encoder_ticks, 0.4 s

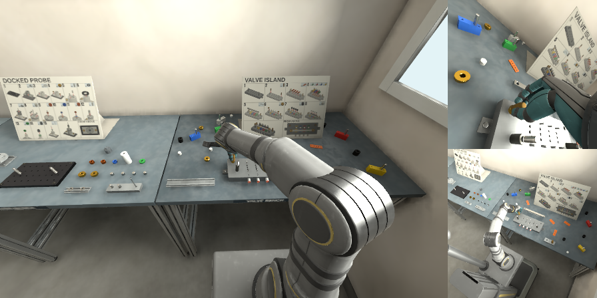R joints 6 6 30 111 -40 45 70, 483 107 62, -2 1 -100, 92 -38 -2, 9, tips 12 27 105, 18 47 105, 3 49 105. Torso joints 425. Base. Camera 20 156 551, 72 -2 -69, -3 -100 0
2118,2111,2386,3306,1592,2560,2841,9,12,27,105,18,47,105,3,49,105,425,0,0,2048

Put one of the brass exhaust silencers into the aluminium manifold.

1950,2360,2328,2996,1548,3073,3436,0,12,39,101,18,44,104,3,44,103,425,0,0,2048
